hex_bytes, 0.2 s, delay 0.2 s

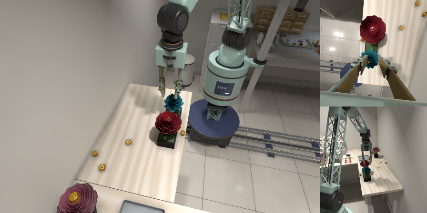R 45 580 686, 0 100 0, -97 0 24, 50. Base. Camera 788, 0 70 71, 100 0 0

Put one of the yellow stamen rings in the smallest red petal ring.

9919368007F87F085EB16800800800
